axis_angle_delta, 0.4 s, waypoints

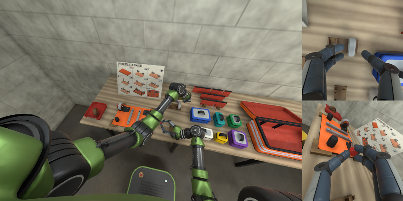R 455 3 943, 46 88 -12, 68 -25 69, 7, tips 0 -13 145, 12 12 146, -12 9 146. L 673 -119 961, 35 0 -94, 0 -100 0, 38, tips 0 28 145, 12 -27 146, -12 -27 146. Base. Head 12 53. Camera 107 14 1664, 59 12 -80, 20 -98 0

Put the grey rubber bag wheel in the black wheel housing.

right position: 0.0 0.0 0.0; gripper: 0.0; thumb: 0.0 0.5 -0.2; index: 0.0 -0.7 -0.3; middle: 0.0 -0.1 0.0
left position: 0.1 0.3 -0.1; rotation: -0.82 -0.57 0.00 0.1; gripper: 3.8; thumb: 0.0 0.0 0.0; index: 0.0 0.0 0.0; middle: 0.0 0.0 0.0
